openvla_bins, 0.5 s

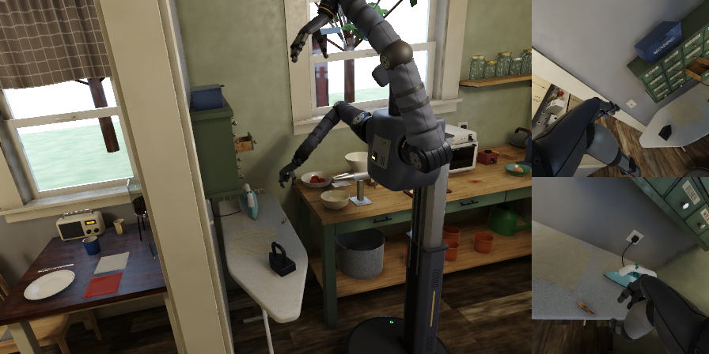R 119 49 1827, 11 93 36, -96 1 26, 19, tips 15 23 124, 16 70 125, 6 43 75, -10 41 66, -22 39 60. L 156 -426 1192, 10 93 36, 98 -16 14, 96, tips 15 12 123, 21 -106 124, 4 -106 125, -13 -107 122, -28 -104 102. Camera 1794, -10 -93 -36

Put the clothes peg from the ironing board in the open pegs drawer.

118 203 157 129 143 133 50 128 128 128 128 128 128 128 128 128 128 128 128 128 128 128 128 128 128 128 128 128 255 128 128 128 128 128 128 128 128 128 128 128 128 128 128 128
